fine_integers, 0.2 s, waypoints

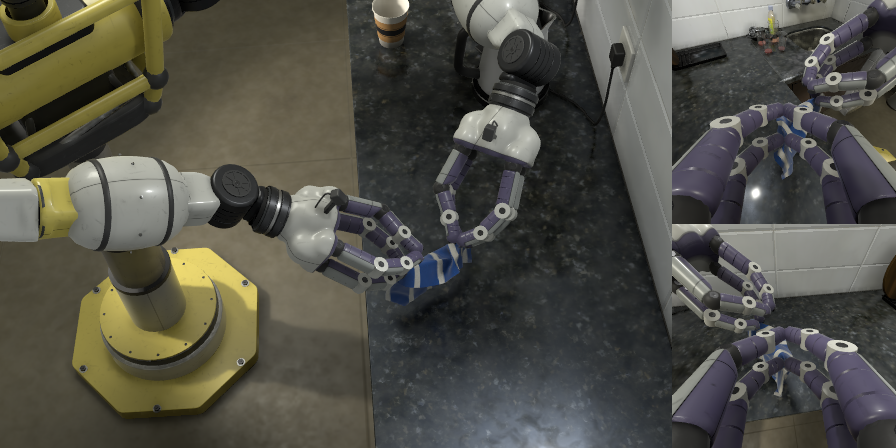R 793 296 1076, 58 64 -50, 74 -67 0, 0, tips 30 -7 235, 29 12 236, -29 12 235, -29 -12 236. L 821 414 1075, 35 -74 -57, -91 -42 0, 0, tips 29 8 235, 29 -11 235, -29 -12 235, -29 14 235. Camera 1476 -252 2420, -50 30 -81, 60 80 -7
79330,29589,107611,-22087,-9868,-12737,0,2953,-710,23542,2948,1153,23598,-2948,1210,23537,-2948,-1204,23578,82106,41437,107482,20395,-12976,10617,0,2948,762,23496,2948,-1108,23531,-2948,-1172,23480,-2948,1351,23522

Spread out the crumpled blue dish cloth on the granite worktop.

85041,28351,101472,-22165,-9711,-12846,0,2953,1768,22207,2948,-2505,21632,-2948,-2331,21686,-2948,2384,21693,87805,40181,101291,20487,-12738,10756,0,2948,-1624,22255,2948,2256,21686,-2948,2274,21713,-2948,-2180,21709
